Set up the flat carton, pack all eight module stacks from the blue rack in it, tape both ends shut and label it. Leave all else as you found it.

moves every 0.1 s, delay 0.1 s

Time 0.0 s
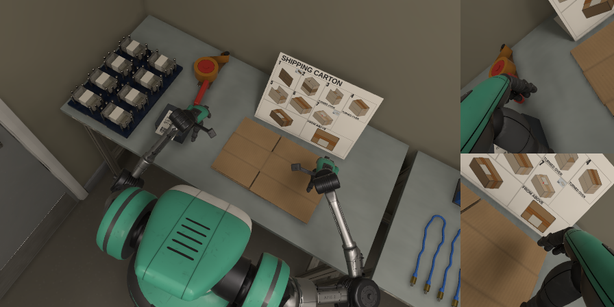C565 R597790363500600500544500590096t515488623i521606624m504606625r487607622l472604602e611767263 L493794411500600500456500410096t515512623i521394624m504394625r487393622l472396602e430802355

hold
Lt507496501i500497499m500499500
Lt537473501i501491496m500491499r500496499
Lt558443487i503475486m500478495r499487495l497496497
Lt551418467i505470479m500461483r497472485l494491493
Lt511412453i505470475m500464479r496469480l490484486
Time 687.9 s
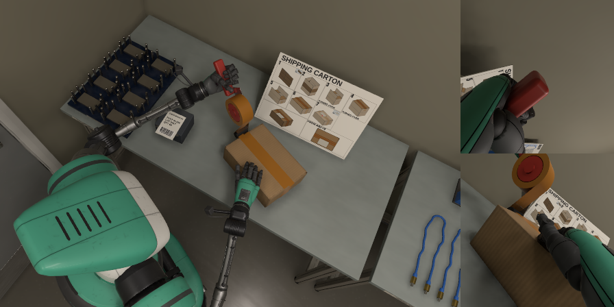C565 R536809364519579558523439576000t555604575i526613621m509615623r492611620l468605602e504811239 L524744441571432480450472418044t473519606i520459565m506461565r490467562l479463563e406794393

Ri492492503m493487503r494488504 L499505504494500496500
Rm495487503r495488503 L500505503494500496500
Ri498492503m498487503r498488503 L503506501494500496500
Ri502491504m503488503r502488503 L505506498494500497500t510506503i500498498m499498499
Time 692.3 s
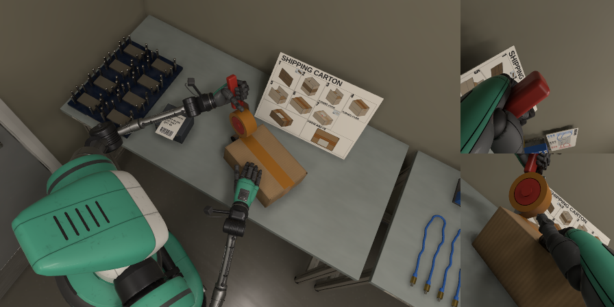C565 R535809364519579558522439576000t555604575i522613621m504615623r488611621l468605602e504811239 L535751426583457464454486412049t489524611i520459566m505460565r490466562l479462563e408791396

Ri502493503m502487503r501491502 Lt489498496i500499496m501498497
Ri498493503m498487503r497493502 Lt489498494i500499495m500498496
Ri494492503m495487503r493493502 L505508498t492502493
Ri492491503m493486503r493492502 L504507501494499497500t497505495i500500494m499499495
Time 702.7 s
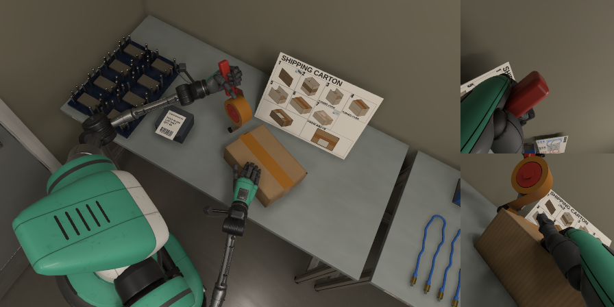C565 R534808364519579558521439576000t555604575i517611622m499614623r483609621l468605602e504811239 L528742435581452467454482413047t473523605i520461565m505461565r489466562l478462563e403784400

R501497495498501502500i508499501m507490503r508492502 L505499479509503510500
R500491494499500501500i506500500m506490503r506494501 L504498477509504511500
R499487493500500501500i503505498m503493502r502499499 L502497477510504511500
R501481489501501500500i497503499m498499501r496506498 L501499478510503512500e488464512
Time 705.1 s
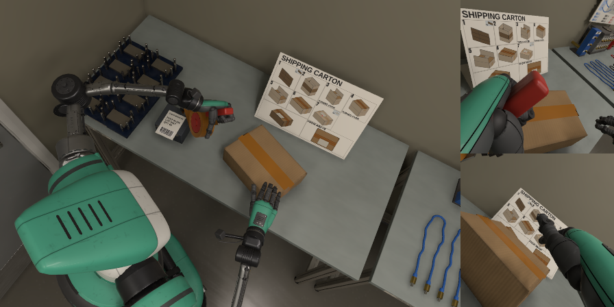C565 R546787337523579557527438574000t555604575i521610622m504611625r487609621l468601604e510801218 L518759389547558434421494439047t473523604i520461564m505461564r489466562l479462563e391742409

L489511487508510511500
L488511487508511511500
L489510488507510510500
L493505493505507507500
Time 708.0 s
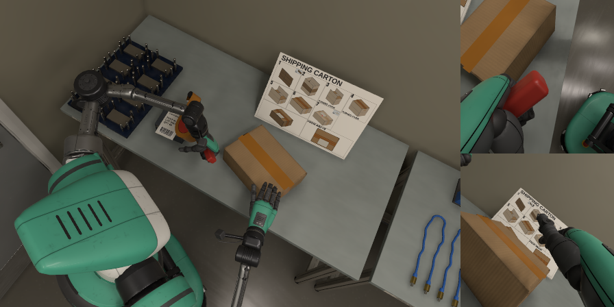C565 R546787337523579557527438574000t555604575i521610622m504611625r487609621l468602603e510801218 L493786370461584463411455491047t473523604i520461564m505461564r489466562l479462563e408739412

L489514490507512510500
L489514491506511510500
L488514492506511509500
L488515492506511509500
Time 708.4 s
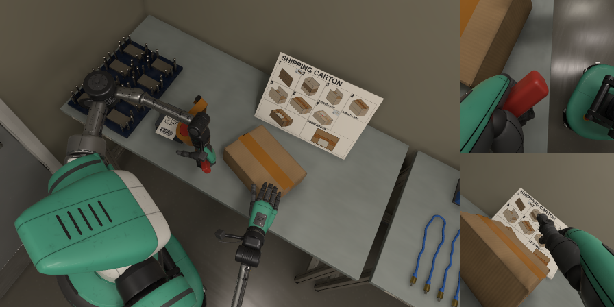C565 R546787337523579557527438574000t555604575i521610622m504611625r487609621l468602603e510801218 L488792367445580476417444502047t473523604i520461564m505461564r489466562l479462563e415739412

L488515491507512509500
L488514492507512509500e517498498
L487514492507512509500
L486515492506511509500
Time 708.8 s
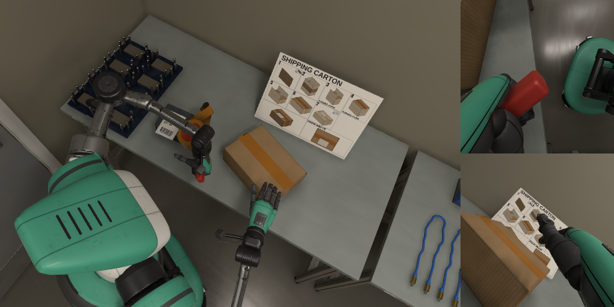C565 R546787337523579557527438574000t555604575i521610622m504611625r487609621l468603603e510801218 L482798364432573492427433511047t473523604i520461564m505461564r489466562l479462563e421739411

L484516492506511509500
L483516493506511509500
L481517493506512509500
L481517494505512509500e511502498
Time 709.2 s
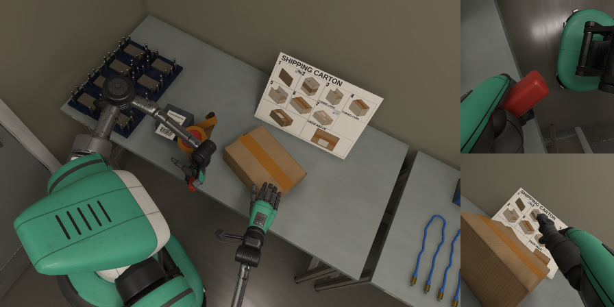C565 R546787337523579557527438574000t555604575i521610622m504611625r487609621l468603603e510801218 L476804362424564506437424517047t473523604i520461564m505461564r489466562l479462563e428741410

L479517495505512509500
L479517495505511509500
L478518495506511509500
L480516496505510507500
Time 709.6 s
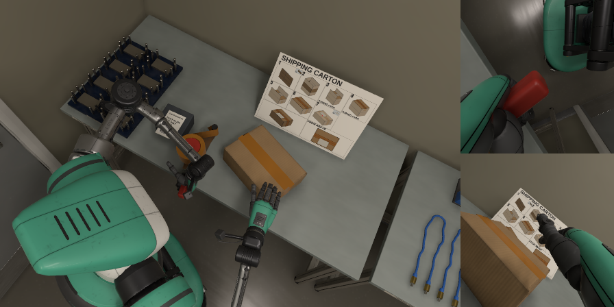C565 R546787337523579557527438574000t555604575i521610622m504611625r487609621l468603603e510801218 L466812360417551524454414523047t473523604i520461564m505461564r489466562l479462563e433743408

L483512498504508505500
L488507499503505503500
hold
hold
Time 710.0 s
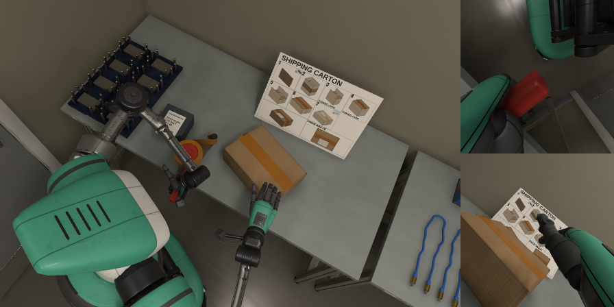C565 R546787337523579557527438574000t555604575i521610622m504611625r487609621l468603603e510801218 L460817360416543534464410524047t473523604i520461564m505461564r489466562l479462563e436746407

hold
L500499500502500497500
hold
L499502499
L499505499501500499500
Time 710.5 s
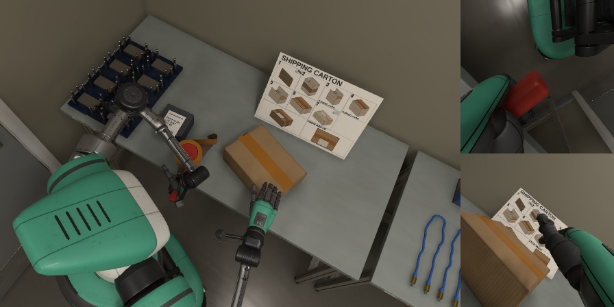C565 R546787337523579557527438574000t555604575i521610622m504611625r487609621l468603603e510801218 L460817360417544535463410524047t473523604i520461564m505461564r489466562l479462563e436746407

L499509499
L498511499501500500500e504503499
L498511499
L498511499501501500500
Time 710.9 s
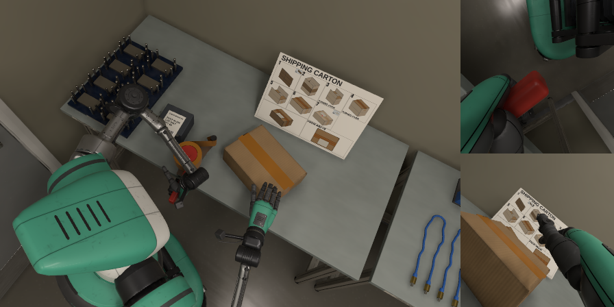C565 R546787337523579557527438574000t555604575i521610622m504611625r487609621l468603603e510801218 L459821360417543534464410524047t473523604i520461564m505461564r489466562l479462563e437748407

L498511499
L498512499502500500500
L499509499
L499506499
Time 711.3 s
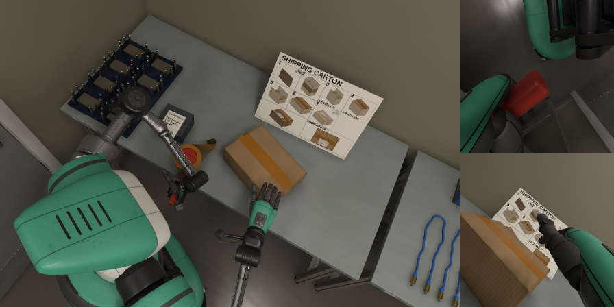C565 R546787337523579557527438574000t555604575i521610622m504611624r487609621l468603603e510801218 L458826360416542535465409525047t473523604i520461564m505461564r489466562l479462563e438750406

L499503499501500499500
hold
hold
hold
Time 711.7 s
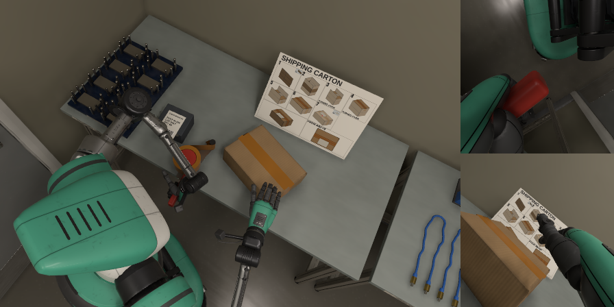C565 R546787337523579557527438574000t555604575i521610622m504611625r487609621l468603603e510801218 L458827359416542535465410524047t473523604i520461564m505461564r489466562l479462563e438751406

L500502500
L500504501
hold
hold
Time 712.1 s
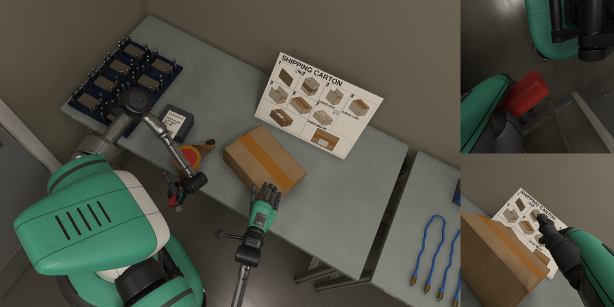C565 R546787337523579557527438574000t555604575i521610622m504611625r487609621l468603603e510801218 L458828359417543535464410524047t473523604i520461564m505461564r489466562l479462563e438751406

hold
L499503501499500504500t505500503i500497500m500499499l501500498
Lt509502504i500499510m500499504r500500499
Lt519506505i502482541m500491527r500498515l501500503
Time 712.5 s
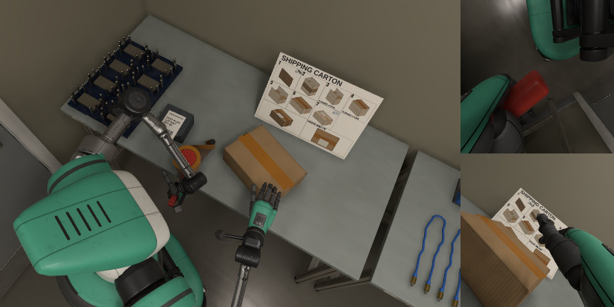C565 R546787337523579557527438574000t555604575i521610622m504611625r487609621l468603603e510801218 L458828359417543535463410524047t474523605i520460564m505461565r490466562l479462563e438751406

Lt524510502i504442551m499461547r499476544l499491527
Lt528510499i501413530m499426542r496430550l494457542
Lt522507497i501428503m499417516r497412529l488422523
Lt517504498i497463489r499430501l491422494
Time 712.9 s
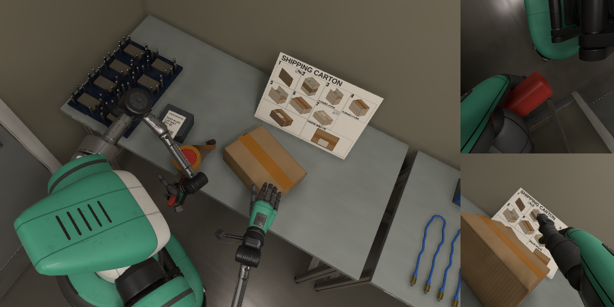C565 R546787337523579557527438574000t555604575i521610622m504611625r487609621l468603603e510801218 L458829359416542535465410524081t496531609i523427615m505442604r489458594l479461580e438752406

Lt509501498i498489494l495456482
Lt506500498r501488494l502487489
Li500498499r500492495l502496495
Lt500499497l500494493
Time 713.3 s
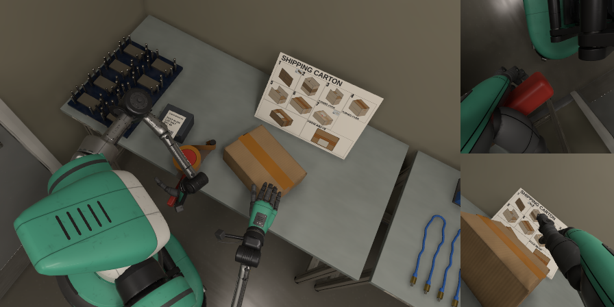C565 R546787337523579557527438574000t555604575i521610622m504611625r487609621l468603603e510801218 L458829360416541535465409524096t518537607i521371608m504370609r487374608l469380590e439752406

Lt494500498r500497498l499495494
L500500501i500505504m500504504r500505504l501502502
L502498500499500499500t498501500i500506505m500505505
L504495500499500498500i500503503m500503503r500506505l501504505
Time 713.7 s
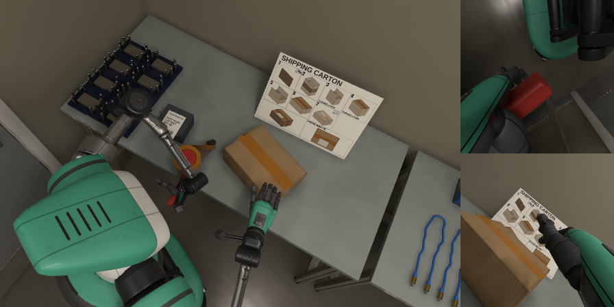C565 R546787337523579557527438574000t555604575i521610622m504611625r487609621l468603603e510801218 L458829359416541535466409524096t516536606i521370607m504370608r487369604l469375584e439752406

L507494498499500498500t501494505i500501500m500500499
L509493496499500498500t501487509i500505502m500502499r500502502
L510492496499500498500t501480513i500511505m500506502r500499500
L511491495499500496500t500483510m500506502r500499500
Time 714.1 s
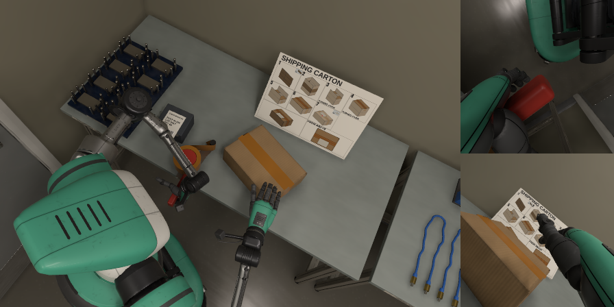C565 R546787337523579557527438574000t555604575i521610622m504611625r487609621l468603603e510801218 L461826359418545535463411526096t515531610i521376611m504374611r487376610l471380589e439751406

L515490493498501493500t499506498i500496499m500500502l500500499e502491500
L519488491496501489500t499507497i500495499m500498500
L520487490496501488500t500513493i500493497m500497500
L519486491496501488500
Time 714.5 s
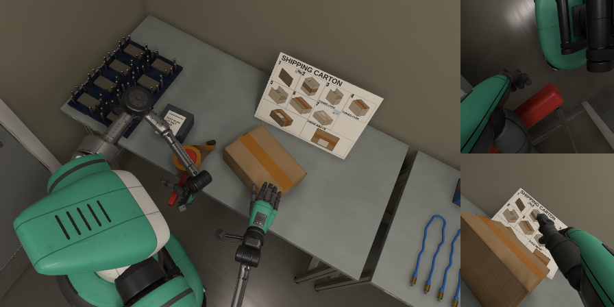C565 R546787337523579557527438574000t555604575i521610622m504611625r487609621l468603603e510801218 L467823356423554534454416529096t515525616i521379614m504377614r487375610l471381591e440748406

L518485493496502488500t500504497
L517483496495502487500
L515481499495502486500
L513481503495501486500
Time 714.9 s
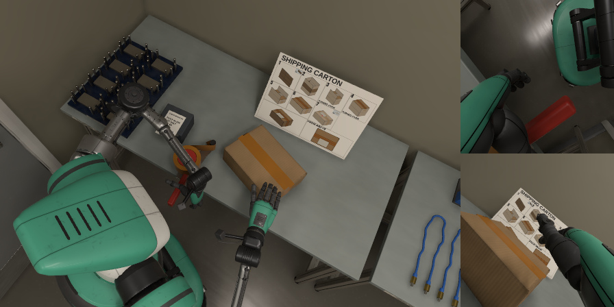C565 R546787337523579557527438574000t555604575i521610622m504611625r487609621l468603603e510801218 L475817353435569532441427536096t515531612i521376612m504375613r487375610l471382592e437745407

L511482507495502486500
L508485511495502486500
L504490516495502486500
L501493522495501487500
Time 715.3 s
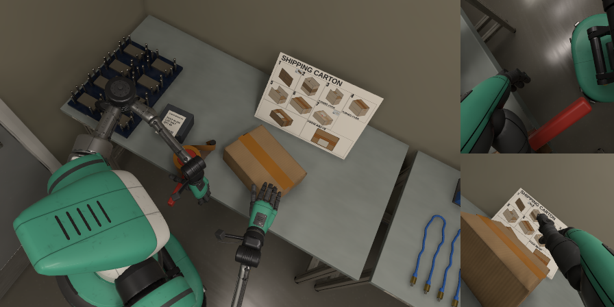C565 R546787337523579557527438574000t555604575i521610622m504611625r487609621l468603603e510801218 L481810355451583528429444542096t515531612i521376612m504375613r487375610l471382592e427743410

L497495528496501488500
L495496531496501489500
L495496532496501489500
L495497531496502489500
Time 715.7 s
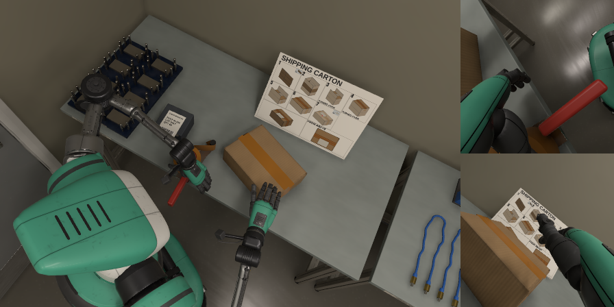C565 R546787337523579557527438574000t555604575i521610622m504611625r487609621l468603603e510801218 L481808366468592523421460546096t515531612i521376612m504375613r487375610l471382592e408744412

L495499530496502489500
L496500527496501488500
L497501524497501489500
L498502520497501489500
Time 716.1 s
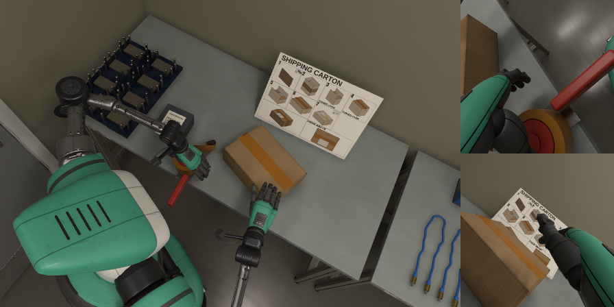C565 R546787337523579557527438574000t555604575i521610622m504611625r487609621l468603603e510801218 L480808376482596519417475550096t515531612i521376612m504375613r487375610l471382591e389745409

L499503518496501489500
L499504516496501489500
L499504512497501491500
L499504507497501493500
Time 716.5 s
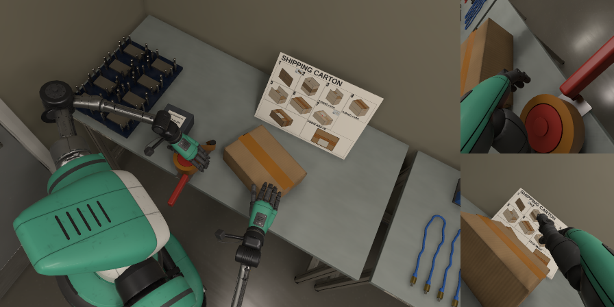C565 R546787337523579557527438574000t555604575i521610622m504611625r487609621l468603603e510801218 L480809385500599513415493552096t515531612i521376612m504375613r487375610l471382591e379746405

hold
hold
L500500500
hold
L500501500t500497502i500504503m500504503r500505503l501502502
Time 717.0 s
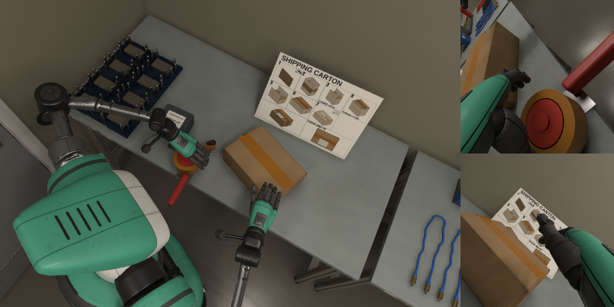C565 R546787337523579557527438574000t555604575i521610622m504611625r487609621l468603603e510801218 L480810387506599510415500553096t515531612i521376612m504375613r487375610l471382591e376746403

L499505500t500496503m500505504
L499509499i500504503m500504503l500501501
L499510499i500501500m500501500
L500509499t500497501i500503501m500502500
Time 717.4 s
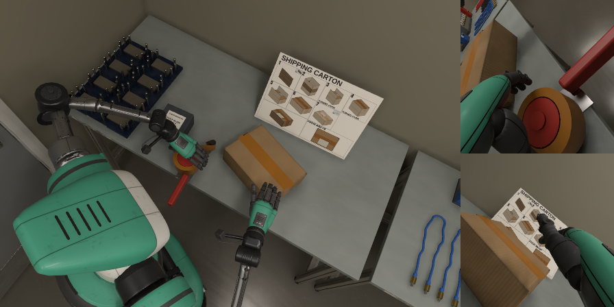C565 R546787337523579557527438574000t555604575i521610622m504611625r487609621l468603603e510801218 L480812387506599510415500553096t515527614i521380615m504380617r487379613l472384593e376747403

L500509500t500499500i500500501m500501500
L500509500t500499501i500501501m500501501
Lt500502499i500499500m500499500
Lt500501500m500499500
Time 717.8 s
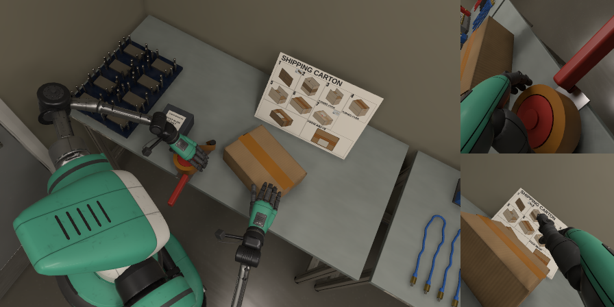C565 R546787337523579557527438574000t555604575i521610622m504611625r487609621l468603603e510801218 L480816387506599510415499553096t515525615i521381616m504381617r487380613l472384593e377747404

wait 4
L500499499
L500499498
hold
hold
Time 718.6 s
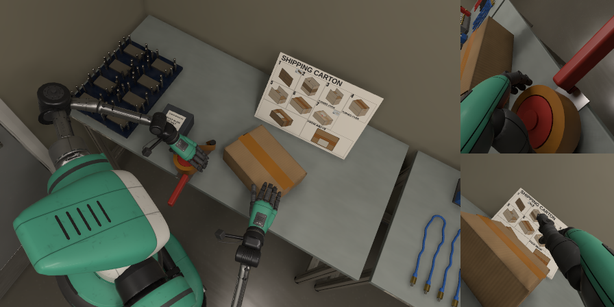C565 R546787337523579557527438574000t555604575i521610622m504611624r487609621l468603603e510801218 L480816386506599510415500553096t515526615i521381616m504380617r487380613l472384593e377747404

Lt500499501i500502502m500501501r500501501l500502502
Lt500493504i500508505m500507505r500506505l500507506
Lt500488507i500513508m500512508r500512508l500512509
L500499500i500514507m500512507r500513507l501511508
Li500514505m500513504r500514504l501509506
